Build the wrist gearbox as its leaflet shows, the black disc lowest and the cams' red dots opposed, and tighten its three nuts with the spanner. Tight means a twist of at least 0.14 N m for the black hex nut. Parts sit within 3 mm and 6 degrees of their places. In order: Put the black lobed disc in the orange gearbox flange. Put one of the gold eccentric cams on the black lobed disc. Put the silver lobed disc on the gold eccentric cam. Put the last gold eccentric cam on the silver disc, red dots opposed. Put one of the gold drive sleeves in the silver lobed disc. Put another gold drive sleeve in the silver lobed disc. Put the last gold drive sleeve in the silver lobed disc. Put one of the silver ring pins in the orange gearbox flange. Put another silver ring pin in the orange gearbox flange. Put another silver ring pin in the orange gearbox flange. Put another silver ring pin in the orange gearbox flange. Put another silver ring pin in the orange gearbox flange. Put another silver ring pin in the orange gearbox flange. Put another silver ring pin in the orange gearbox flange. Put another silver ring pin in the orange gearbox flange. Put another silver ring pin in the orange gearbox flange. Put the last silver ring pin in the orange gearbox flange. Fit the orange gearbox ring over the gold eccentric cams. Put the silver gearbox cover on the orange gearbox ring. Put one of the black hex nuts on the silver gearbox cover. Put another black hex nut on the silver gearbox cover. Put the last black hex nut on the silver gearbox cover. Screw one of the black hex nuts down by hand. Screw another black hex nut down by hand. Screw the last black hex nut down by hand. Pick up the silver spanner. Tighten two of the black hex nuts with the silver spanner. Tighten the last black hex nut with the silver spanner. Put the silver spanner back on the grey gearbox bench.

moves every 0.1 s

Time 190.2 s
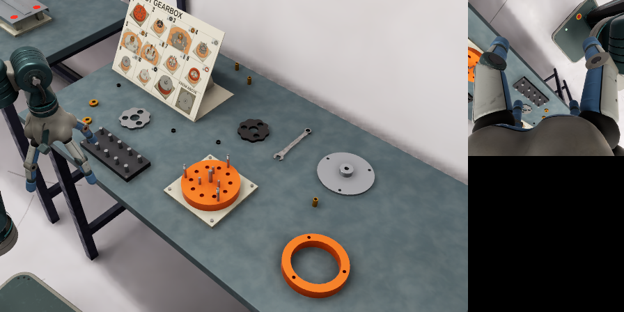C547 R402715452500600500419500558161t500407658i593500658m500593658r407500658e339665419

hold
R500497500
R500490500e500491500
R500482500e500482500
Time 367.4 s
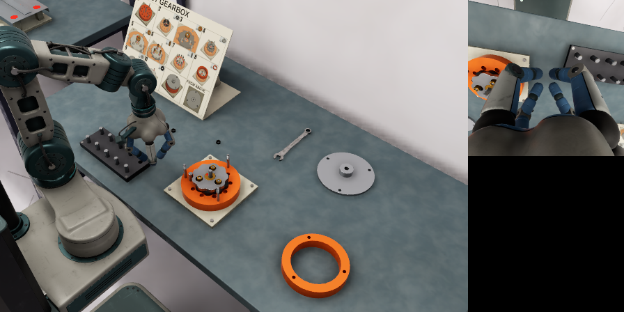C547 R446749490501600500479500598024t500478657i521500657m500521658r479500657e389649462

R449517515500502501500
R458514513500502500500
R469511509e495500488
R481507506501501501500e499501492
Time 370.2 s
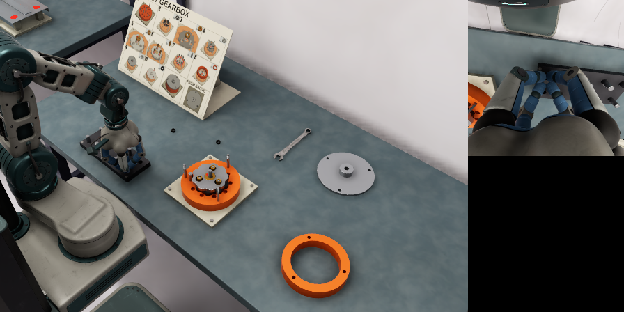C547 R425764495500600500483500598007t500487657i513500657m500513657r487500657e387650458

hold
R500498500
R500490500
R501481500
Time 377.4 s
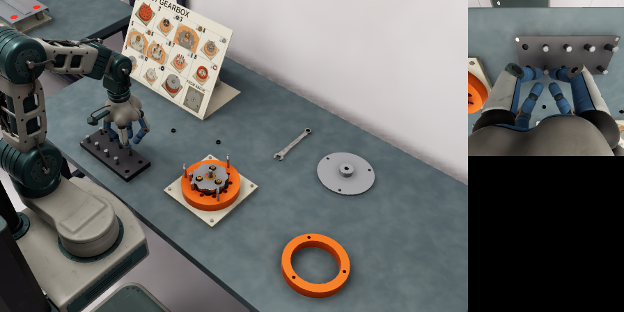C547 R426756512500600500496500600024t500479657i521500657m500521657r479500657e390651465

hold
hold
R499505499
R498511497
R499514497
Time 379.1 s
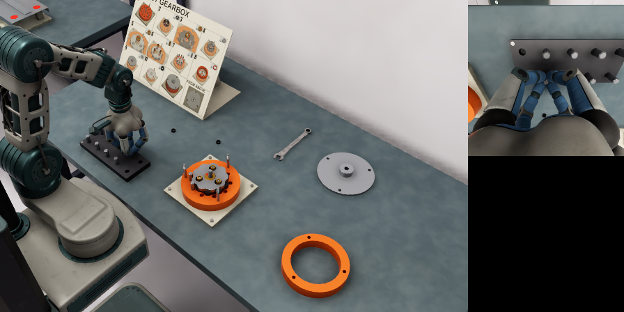C547 R425764512500600500496500600009t500487658i513500658m500515658r485500658e392652468

Rm500489493
Ri488500494m500489494r511500494
Ri489500494
hold
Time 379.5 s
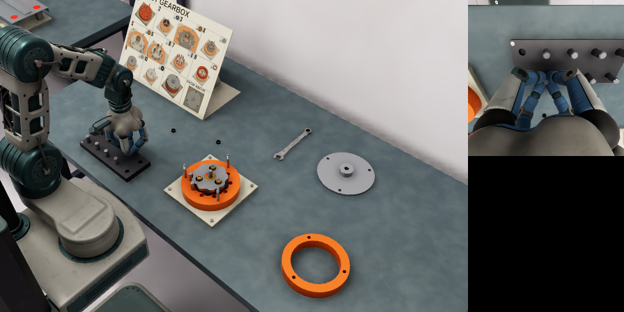C547 R425765511500600500496500600007t500488657i512500657m500514657r486500657e392652468

R500498500
R500491500
R501482500
R503475497
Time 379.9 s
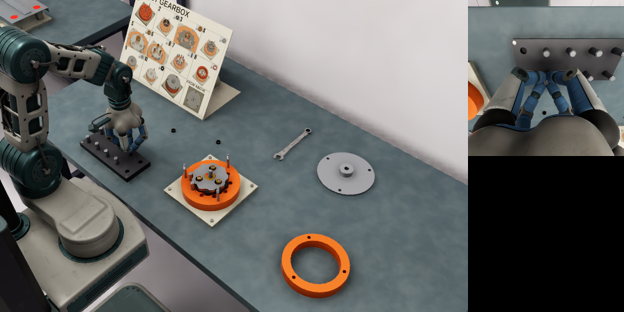C547 R425761512500600500496500600007t500488657i512500657m500514657r486500657e391651466

R508473493
R519477485
R530482477
R539484470499500500500
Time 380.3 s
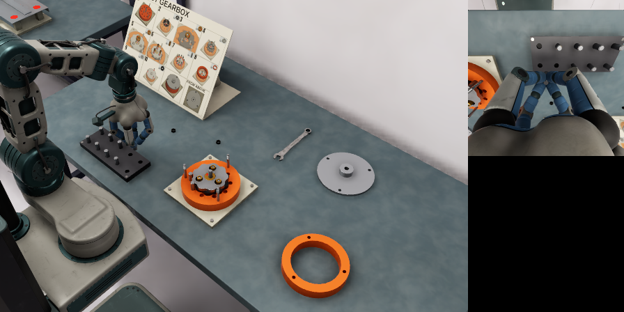C547 R433751506500600501496499600007t500488657i512500657m500514657r486500657e388650461

R544483466
R546482464e511499501
R546482463
R546483462
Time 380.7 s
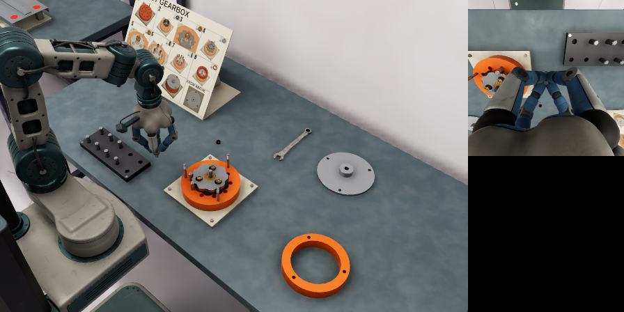C547 R451743490500600500495500600007t500488657i512500657m500514657r486500657e392650462

R547486464
R547495464
R545505464
R540514468
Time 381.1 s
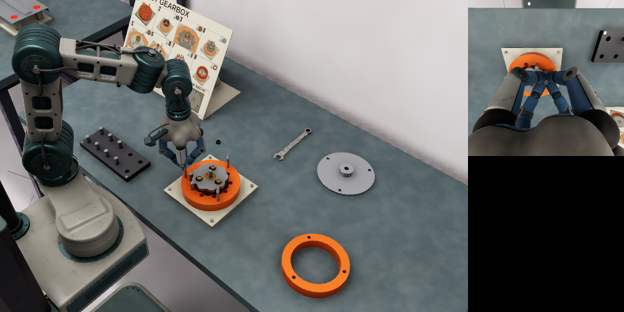C547 R469740477499600500495500600007t500488657i512500657m500514657r486500657e405650465

R532519475
R519520485
R509518493
R502511498
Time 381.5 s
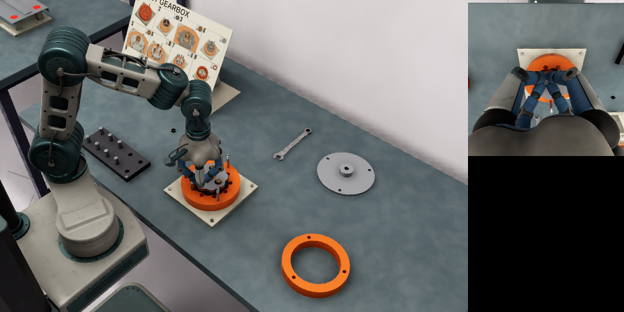C547 R480749467499600500495500600007t500488657i512500657m500514657r486500657e416652466

hold
hold
hold
hold
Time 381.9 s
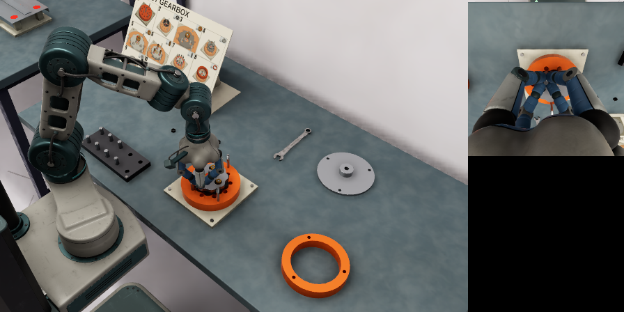C547 R480750467500600500496500600007t500488657i512500657m500514657r486500657e416652466

R500501500t500506497
R500503500
R500505500
R500506500e501503497
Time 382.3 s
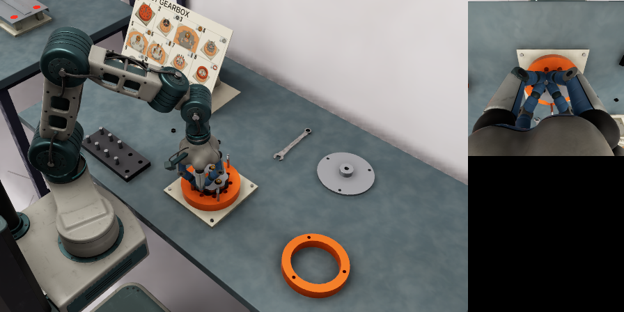C547 R480751467500600500496500600007t500488657i512500657m500514657r486500657e416653466

R499506500
R499506500
R500506500
R501506500
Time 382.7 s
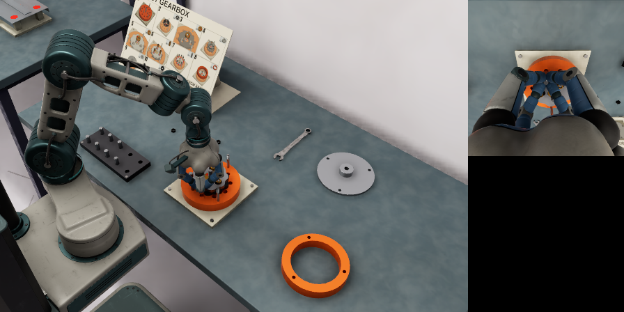C547 R480754467500600500496500600007t500488657i512500657m500514657r486500657e417654465

R500505500
R500505500
R500506501
R500506500
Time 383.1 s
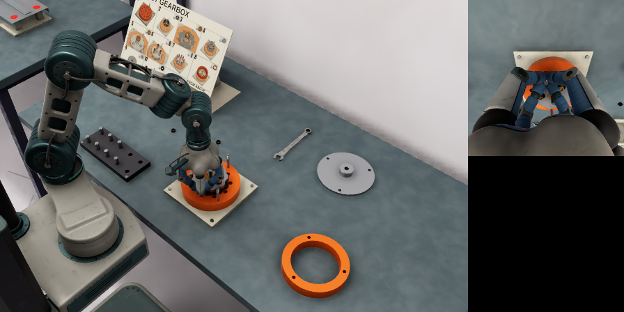C547 R480756467500600500496500600007t500488657i512500657m500514657r486500657e418654465

hold
R500501500
hold
hold
Rt500503499i494500497m500494497r506500497
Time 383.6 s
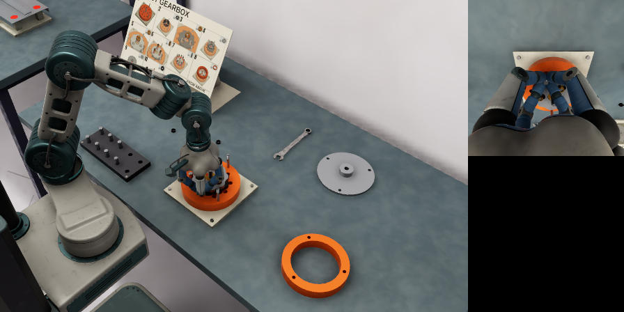C547 R480757467500600500496500600007t500488657i512500657m500514657r486500657e419654465

Rt500501500i499500500m500499500r501500500
Rt500498500i502500500m500502500r498500500
Rt500497500i503500500m500504500r497500500
Rt500498499
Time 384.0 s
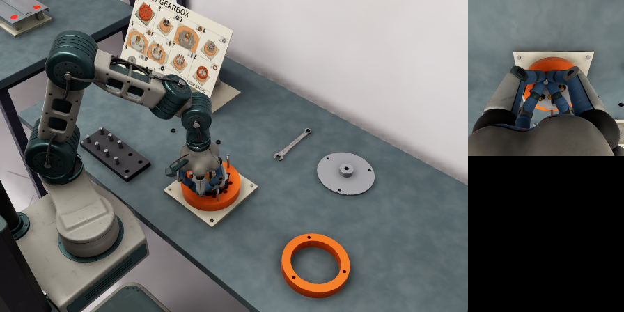C547 R480757467500600500496500600012t500485657i515500657m500516657r484500657e419654465

Rm500502500
hold
Rm500501501r498500500
R500496500
R500486500m500502500
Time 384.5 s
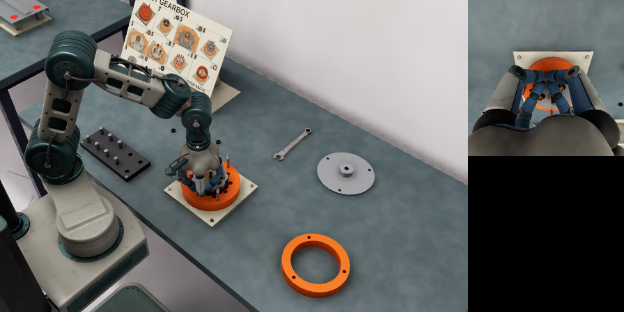C547 R480756467500600500496500600014t500484656i516500657m500517657r482500657e418654465

R496478503t500495500i505500500m500504500r497500500
R487475507t500495501
R474478514500501500500t500495501i505500500r497500501
R461485522500503500500
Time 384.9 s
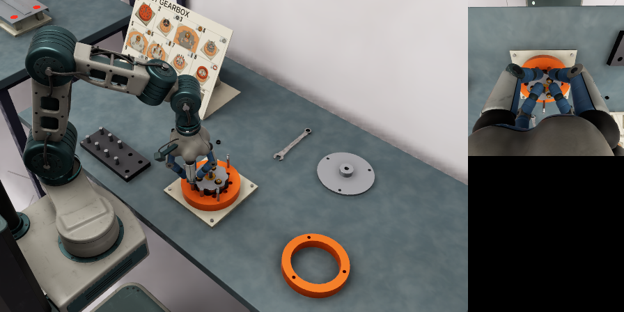C547 R473746472500600500497500600023t500479657i520500657m500521657r480500657e409651465

R452493528500503500500
R447501530500503501500
R446507530500503501500
R446512530501503501500
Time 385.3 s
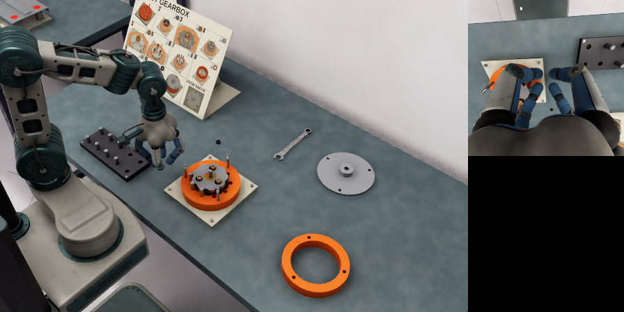C547 R450747485501600499502501600024t500479657i521500657m500521657r479500658e392649461

R447515530501503501500
R447515530500503501500
R449514529500503501500
R452513527501503500500
